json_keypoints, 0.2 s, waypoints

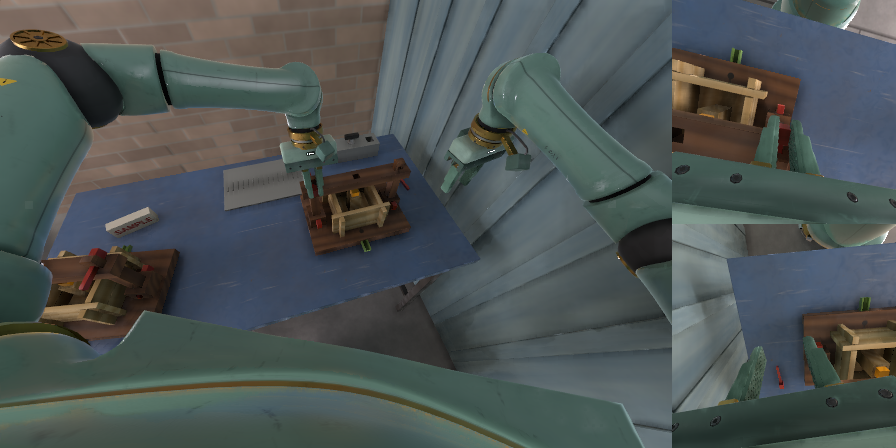R 522 -201 232, 0 0 -100, -57 82 0, 45. L 465 122 205, -22 -11 -97, -44 90 0, 13. Base. Camera 118 12 613, 54 9 -84, 17 -99 0
{"right": {"points": [522.1, -200.8, 351.9, 540.4, -227.2, 231.8, 503.8, -173.9, 231.9]}, "left": {"points": [491.9, 134.8, 321.8, 458.1, 136.6, 205.5, 472.6, 107.0, 205.5]}, "base": [0.0, 0.0, 0.000]}

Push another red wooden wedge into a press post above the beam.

{"right": {"points": [522.8, -200.4, 351.4, 540.9, -226.7, 231.3, 504.4, -173.4, 231.5]}, "left": {"points": [500.5, 138.8, 321.9, 469.7, 135.2, 205.5, 478.3, 117.2, 205.5]}, "base": [-0.1, 0.0, 0.000]}
